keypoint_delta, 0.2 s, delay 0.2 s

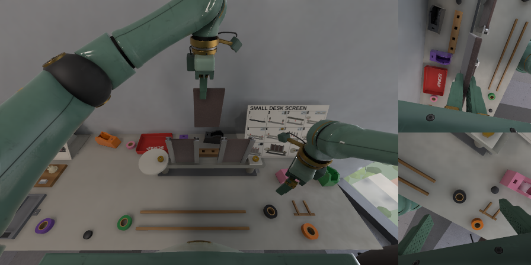R 302 437 194, 0 100 0, 70 1 71, 110. L 12 227 381, -1 100 0, 1 0 -100, 7. Base. Head 0 47. Camera 669, 0 73 68, 100 0 0

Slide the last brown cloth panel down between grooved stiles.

R500500500500501501500500501 L508502483497500506497500493
